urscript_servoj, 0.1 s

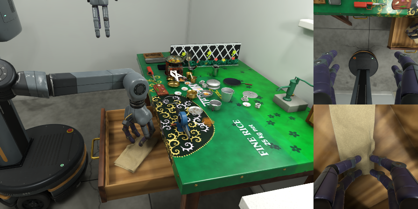R joints 28 43 -36 77 50 -83 -124, 645 -437 642, 0 0 -100, -77 64 0, 22, tips 22 -20 176, 22 21 176, -22 20 176, -22 -20 176. L joints 93 27 -83 93 -87 98 -24, 534 -34 1019, 0 0 -100, 0 -100 0, 151, tips 22 88 176, 22 -88 176, -22 -88 176, -22 88 176. Torso joints 595. Camera 585 -1127 1268, 17 82 -54, 98 -20 0
servoj([0.4845, 0.7571, -0.6326, 1.3520, 0.8801, -1.4467, -2.1662]) # right
rq_move(218) # right
set_thumb([0.022, -0.020, 0.176]) # right
set_index([0.022, 0.021, 0.176]) # right
set_middle([-0.022, 0.020, 0.176]) # right
set_ring([-0.022, -0.020, 0.176]) # right
servoj([1.6218, 0.4698, -1.4562, 1.6205, -1.5174, 1.7065, -0.4140]) # left
rq_move(0) # left
set_thumb([0.022, 0.088, 0.176]) # left
set_index([0.022, -0.088, 0.176]) # left
set_middle([-0.022, -0.088, 0.176]) # left
set_ring([-0.022, 0.088, 0.176]) # left
set_torso([0.595])

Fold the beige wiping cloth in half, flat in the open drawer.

servoj([0.4846, 0.7786, -0.6186, 1.3963, 0.8918, -1.4795, -2.1518]) # right
rq_move(184) # right
set_thumb([0.022, -0.033, 0.176]) # right
set_index([0.022, 0.034, 0.176]) # right
set_middle([-0.022, 0.034, 0.176]) # right
set_ring([-0.022, -0.033, 0.176]) # right
servoj([1.6223, 0.4707, -1.4557, 1.6221, -1.5171, 1.7068, -0.4133]) # left
